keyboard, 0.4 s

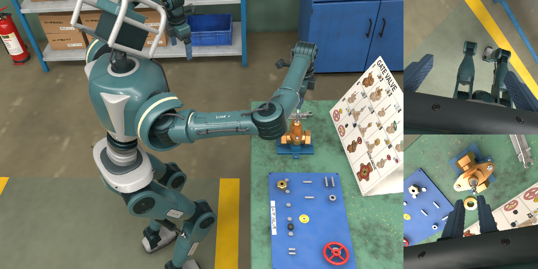R 248 974 1049, 0 100 -1, 41 1 91, 20. L -165 909 1329, 0 100 0, 53 0 -85, 110. Base. Camera 1196, -7 72 69, 100 9 0

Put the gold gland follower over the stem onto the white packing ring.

R> f27 w4 x8
